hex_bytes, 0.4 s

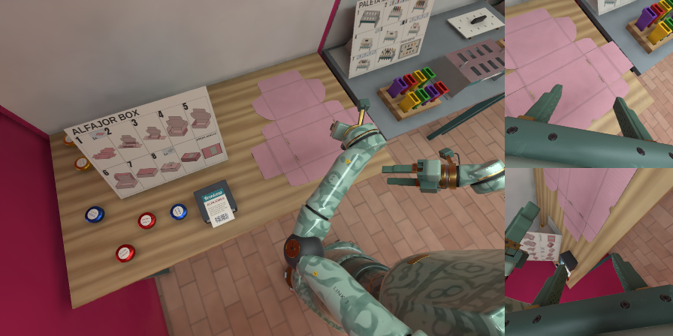R 438 637 227, -73 64 23, 61 77 -19, 70. L 321 619 369, 23 77 60, 93 0 -37, 80. Base. Camera 1636, 3 93 36, 100 -3 0

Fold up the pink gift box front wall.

736B51ABF7FC7E37EEFF560267DBEA8097FE7D08B7800800800
